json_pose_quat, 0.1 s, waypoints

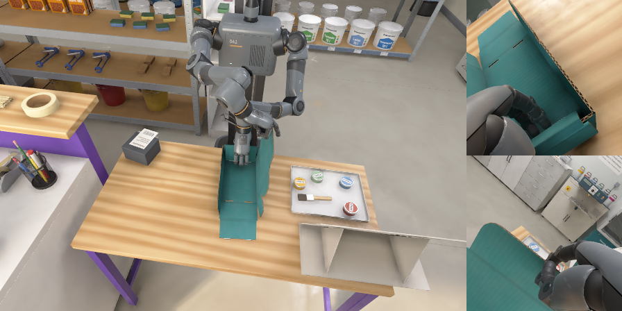R 650 103 1066, -1 8 -100, -10 99 8, 0, tips 35 77 95, 29 110 121, 6 40 65, -13 38 59. L 531 17 829, -31 -5 -95, -94 -14 32, 52, tips 17 -13 124, 27 -81 124, 6 -81 124, -16 -81 121. Base. Camera 1391 76 1752, -68 -6 -73, -13 99 3
{"right": {"position": [0.650, 0.103, 1.066], "rotation": [0.003, 0.048, -0.998, -0.039], "gripper": 0.000, "thumb": [0.035, 0.077, 0.095], "index": [0.029, 0.110, 0.121], "middle": [0.006, 0.040, 0.065], "ring": [-0.013, 0.038, 0.059]}, "left": {"position": [0.531, 0.017, 0.829], "rotation": [0.121, 0.747, -0.646, -0.104], "gripper": 0.052, "thumb": [0.017, -0.013, 0.124], "index": [0.027, -0.081, 0.124], "middle": [0.006, -0.081, 0.124], "ring": [-0.016, -0.081, 0.121]}, "base": [0.000, 0.000, 0.000]}

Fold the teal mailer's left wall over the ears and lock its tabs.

{"right": {"position": [0.652, 0.088, 1.065], "rotation": [0.010, 0.046, -0.998, -0.041], "index": [0.030, 0.110, 0.121]}, "left": {"position": [0.530, 0.017, 0.826], "rotation": [0.125, 0.747, -0.644, -0.105], "index": [0.027, -0.083, 0.125], "middle": [0.006, -0.080, 0.124], "ring": [-0.016, -0.082, 0.121]}}
